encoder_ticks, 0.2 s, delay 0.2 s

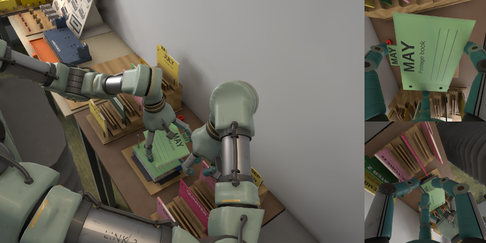R joints 62 48 -52 110 139 -136 -12, 439 -246 266, -11 16 -98, -48 85 19, 28, tips 0 -22 147, 19 11 147, -19 11 147. L joints 44 1 -54 98 87 -141 138, 472 -58 157, 19 -11 -97, -93 -34 -14, 136, tips 0 79 145, 64 -38 146, -65 -36 147. Torso joints 481. Base. Camera 136 -542 870, 43 53 -73, 81 -58 5
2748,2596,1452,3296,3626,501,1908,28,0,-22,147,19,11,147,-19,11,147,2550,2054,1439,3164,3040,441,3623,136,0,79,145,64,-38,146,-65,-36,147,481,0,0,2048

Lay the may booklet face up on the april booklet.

2712,2648,1458,3415,3570,453,1719,28,0,-22,146,19,11,146,-20,11,147,2599,2032,1380,2983,3113,479,3744,121,0,74,146,58,-34,148,-62,-35,148,481,0,0,2048
